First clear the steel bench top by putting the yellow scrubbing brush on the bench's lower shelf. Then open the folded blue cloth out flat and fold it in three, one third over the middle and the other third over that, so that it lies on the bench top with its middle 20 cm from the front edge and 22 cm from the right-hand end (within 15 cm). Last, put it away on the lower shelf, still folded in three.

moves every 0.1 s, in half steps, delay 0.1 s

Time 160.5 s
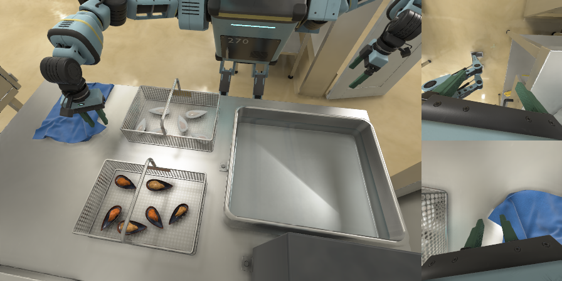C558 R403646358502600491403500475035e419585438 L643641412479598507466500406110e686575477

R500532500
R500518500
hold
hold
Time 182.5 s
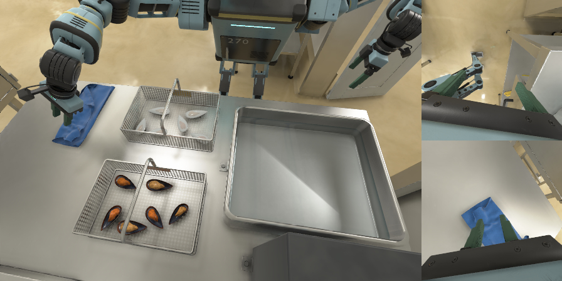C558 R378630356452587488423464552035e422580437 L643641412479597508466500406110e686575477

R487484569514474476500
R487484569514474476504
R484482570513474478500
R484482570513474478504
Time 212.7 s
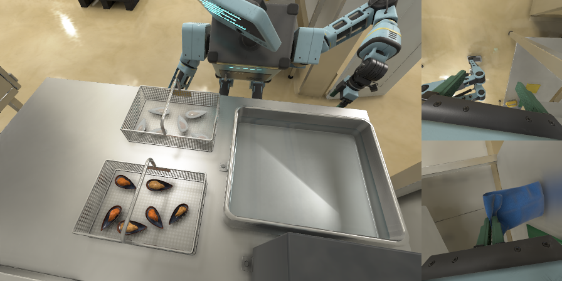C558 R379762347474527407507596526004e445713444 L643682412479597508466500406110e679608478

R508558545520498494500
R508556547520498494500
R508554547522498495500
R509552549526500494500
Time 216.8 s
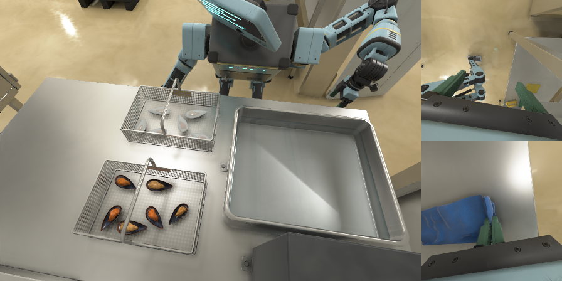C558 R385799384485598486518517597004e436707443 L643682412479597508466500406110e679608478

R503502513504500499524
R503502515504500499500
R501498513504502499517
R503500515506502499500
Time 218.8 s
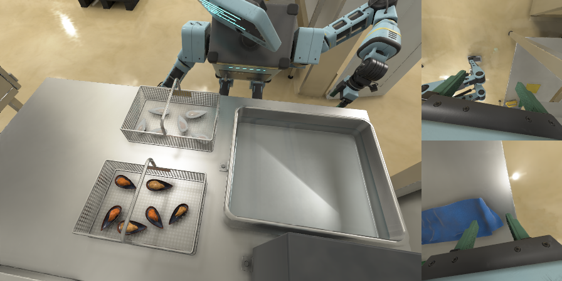C558 R386790392486599494520508598061e434710455 L643682412479597508466500406110e679608478

R495472521471496500506e486506591
R494478525466496498500
R494480527466496498506
R494480527465494500500
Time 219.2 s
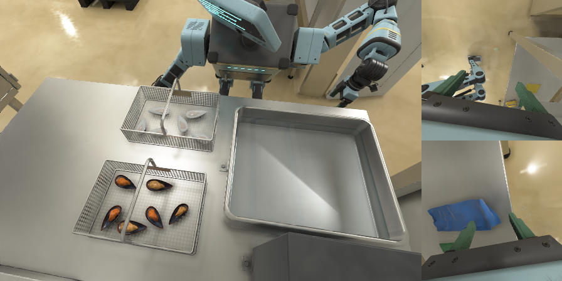C558 R385784397487595473517529594079e431711473 L643682412479597508466500406110e679608478

R492478527465494500505
R493478529465496500500
R493478529465496500506
R495478530465496500500
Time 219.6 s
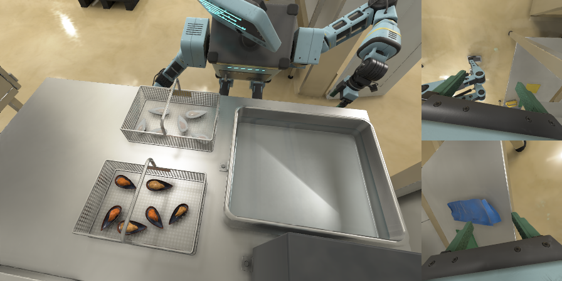C558 R384780403488585449513552584090e433711490 L643682412479597508466500406110e679608478

R494480527467496499500
R496488520480498499500
R496496507
hold
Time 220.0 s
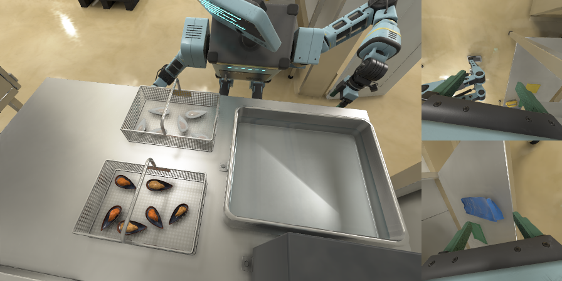C558 R383776407489574434511567573090e436711500 L643682412479597508466500406110e679608478

hold
R500500500
R500498500 L500506500
Re499508506 L500514500e498512500
Re497516512 L500522500e496522499
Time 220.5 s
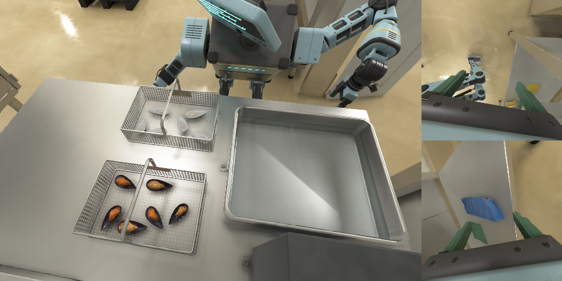C558 R383776407489574434512567573090e436711500 L643683412479597508466500406110e679608478

R502500500e495522515 L498528498e494530501
R500496498e493522515 L500532498e492532500
Re493526515 L500536500e491536502
Re493526515 L500538500e491538504
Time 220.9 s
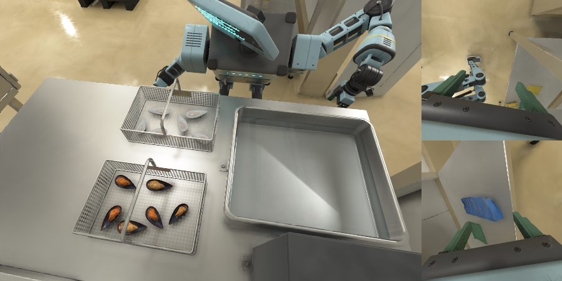C558 R383776407489574434512567574090e435715503 L643690411479597508466500406110e678614478

Re493526513 L500538500e489540504
Re493524511 L500534502e491538504
R500502500e494520509 L500528502e493532505
Re495516505 L500520500e493526503
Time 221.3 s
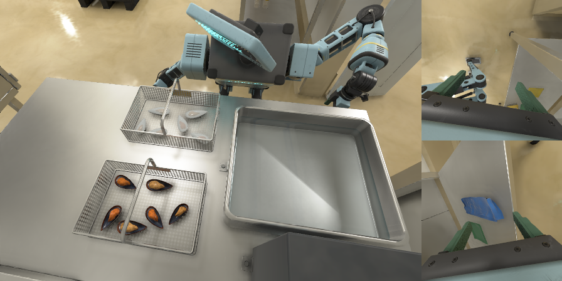C558 R383776407489574434512567574090e433722506 L643698412479597508466500406110e676624479

L500514500e497518503
hold
hold
L500500500
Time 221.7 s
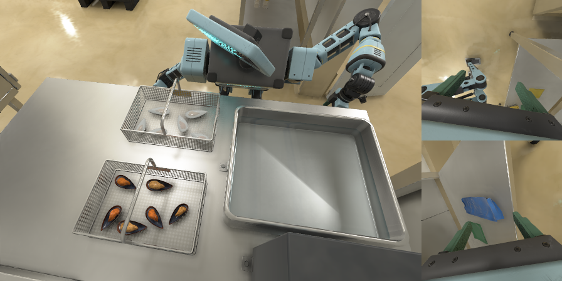C558 R383776407489574434511567573090e433723506 L643700412479598508466500406110e675626479

hold
hold
R500510465506500499480
R499520432513498499460
R499522416515498497500
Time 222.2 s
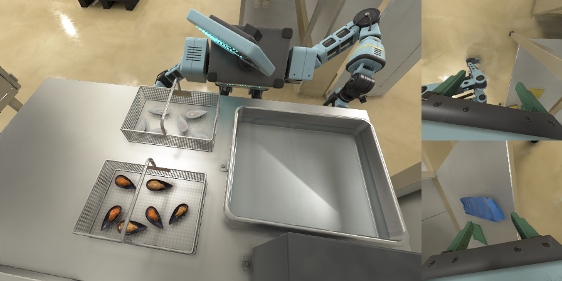C558 R383777402490576436511565575075e432723504 L643700412479597508466500406110e675626479

R500522420517500498463
R500520420517500498500
R500520420517500498472
R498520420517500498500
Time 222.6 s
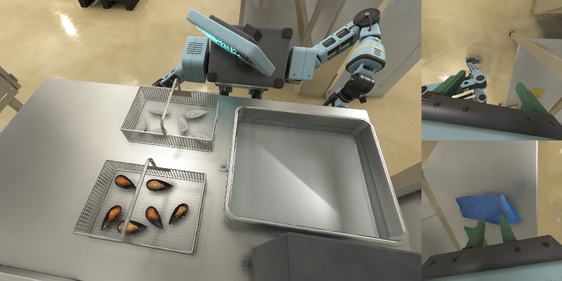C558 R383782385492584446513555583024e425725484 L643700412479597508466500406110e675626479

R497520421515500497483
R499526434513500499500
R499530449510500500500
R501532467
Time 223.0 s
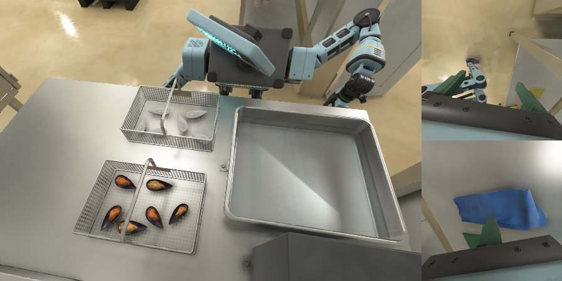C558 R382787370493589455513545588000e424725462 L643700412479598508466500406110e675626479

R499530479
R499532487500500500500
R498532489
R498534489
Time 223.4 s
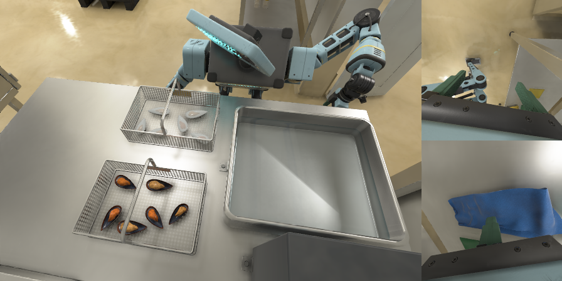C558 R382795365493590456513544589000e427725451 L643700412479597508466500406110e675626479

R498530491
R499518496
hold
hold
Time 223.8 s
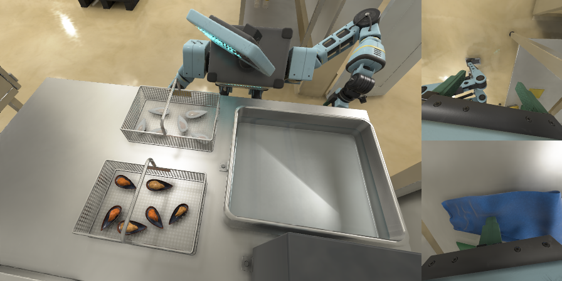C558 R382799364493590456513544589000e429725447 L643700412479597508466500406110e675626479

hold
R500504500
R500506500
R500506500
hold
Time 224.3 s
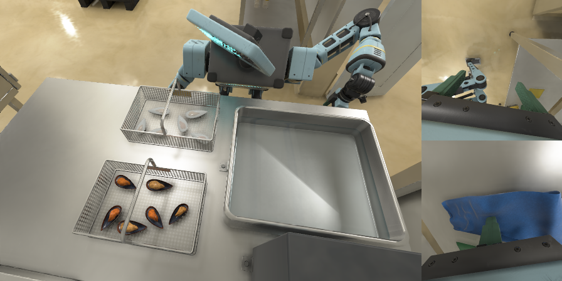C558 R382799364493590456513544589000e429725447 L643700412479597508466500406110e675626479

hold
R504506519
R506506536
R508506545
R508506545
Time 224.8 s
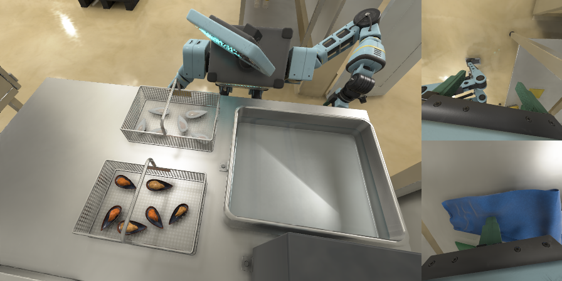C558 R382799368493590456513545589000e428727454 L643700412479597508466500406110e675626479

R508506545
R508506545
R508506545
R508506547 L500500500
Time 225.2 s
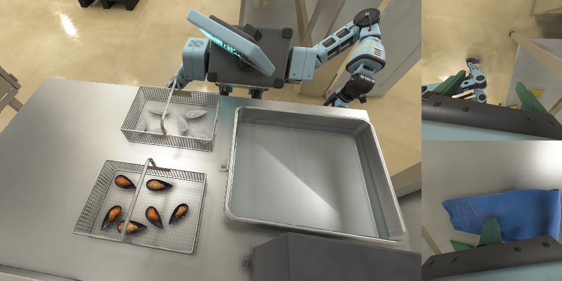C558 R384799377493589456513545589000e428728465 L643700412479597508466500406110e675626479

R506506546
R506504544
R508504545
R508504545
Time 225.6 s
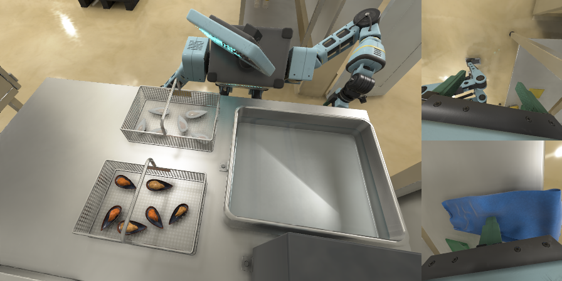C558 R385799385493590456513545589000e427728473 L643700412479597508466500406110e675626479

R508504545e496492544
R507504543
R504504528
hold
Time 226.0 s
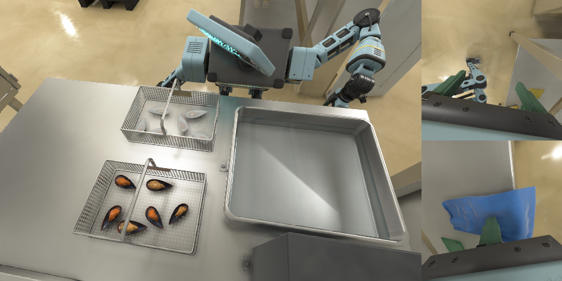C558 R386799394493590456513544589000e427727482 L643700412479597508466500406110e675626479

hold
hold
hold
hold
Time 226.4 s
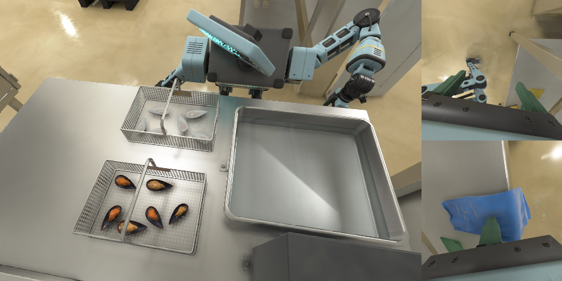C558 R386799395493590456513545589000e427727483 L643700412479597508466500406110e675626479

hold
hold
hold
hold
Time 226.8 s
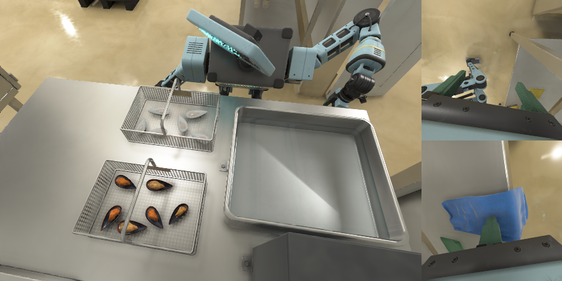C558 R386799395493590456513544589000e427727483 L643700412479597508466500406110e675626479

hold
hold
hold
hold
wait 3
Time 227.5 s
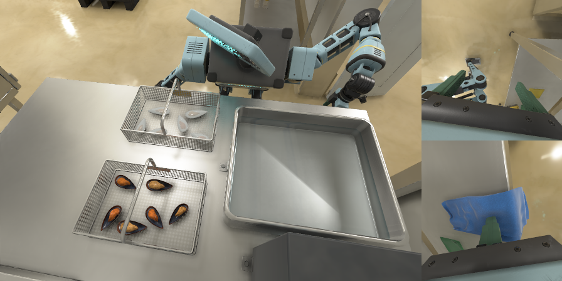C558 R386799395493590456513544589000e427727483 L643700412479597508466500406110e675626479

R500504498
R497504485
R495504468
R495504460
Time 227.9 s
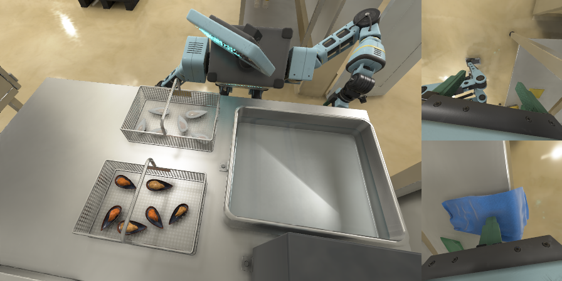C558 R386799393493590456513544589000e427727480 L643700412479597508466500406110e675626479

R495504458
R495504458
R495504458
R495504458
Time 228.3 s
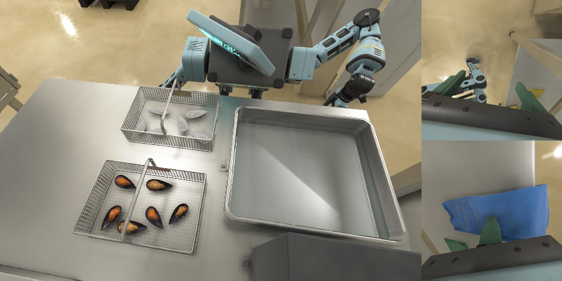C558 R385799384493590456513544589000e427728471 L643700412479597508466500406110e675626479

R493504457
R493504457
R495504458
R495504458
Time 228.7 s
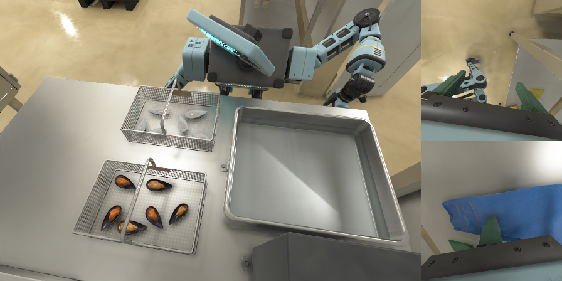C558 R383799376493590456513544589000e427728463 L643700412479597508466500406110e675626479

R493504457
R493504457
R495504458
R495504458
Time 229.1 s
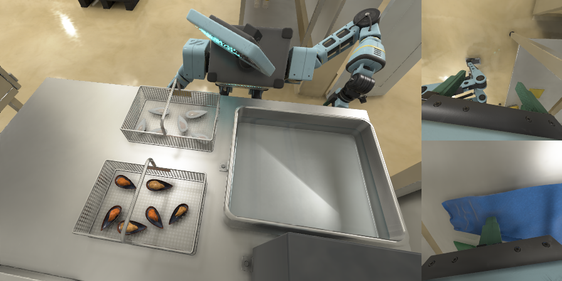C558 R382799366493590456513544589000e429726448 L643700412479597508466500406110e675626479

R495504460
R495504476
hold
R500504500
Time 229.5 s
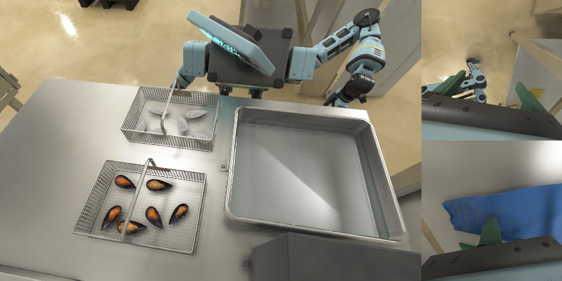C558 R381799360493590456514544589000e430723440 L643700412479597508466500406110e675626479

hold
R502500500
R501478504
R500454508
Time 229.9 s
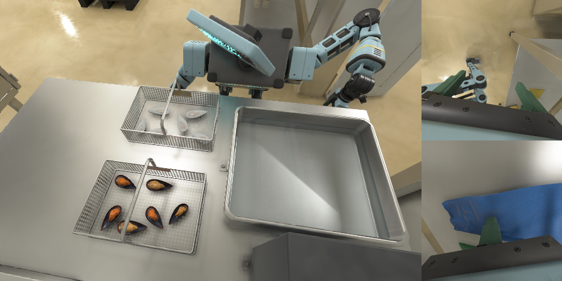C558 R381799360493590456513544589000e430723441 L643700412479597508466500406110e675626479

R501438515
R503440525498500500520
R502448548494500501500
R502454572490500500536
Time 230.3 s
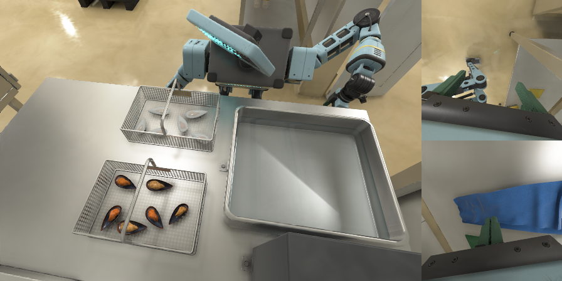C558 R381785366492589455513546588016e425724457 L643700412479597508466500406110e675626479

R501458586488500499500e479492622
R500462590487500501518
R497466594487500501500
R496468600489500502511
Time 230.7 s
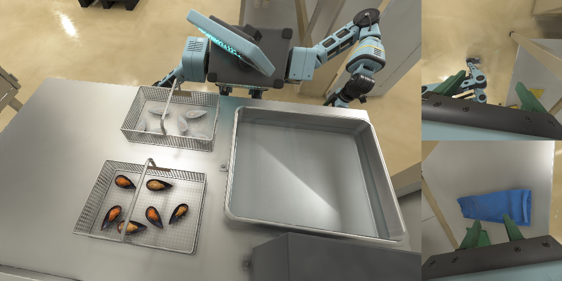C558 R382777385491585447513553584048e422722482 L643700412479597508466500406110e675626479

R491472603489500502500
R491474605490500500510
R489476604490500500500
R489476604489500502510
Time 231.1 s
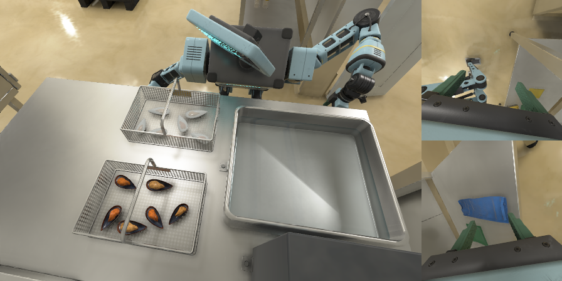C558 R380771404491581442512559580069e425719499 L643700412479597508466500406110e675626479

R488476606491500502500
R490476598491500502500
R492486562
hold
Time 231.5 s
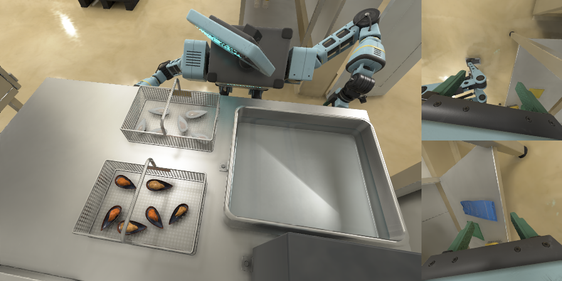C558 R378766425490577437511564576079e434716517 L643700412479597508466500406110e675626479

R498502502
hold
R500500500
hold
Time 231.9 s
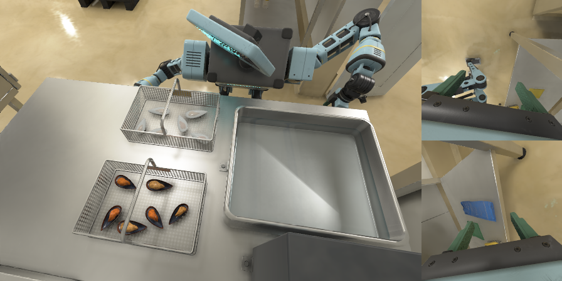C558 R378766426490577436511564576079e435715518 L643700412479597508466500406110e675626479

hold
hold
hold
hold
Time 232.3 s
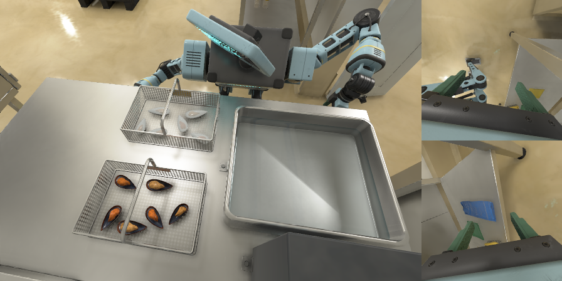C558 R378766426490577436511564576079e435715518 L643700412479597508466500406110e675626479

hold
hold
hold
hold
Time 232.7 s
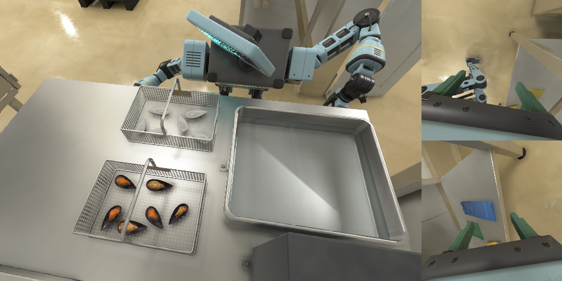C558 R378766426490577436511564576079e435715518 L643700412479597508466500406110e675626479

done
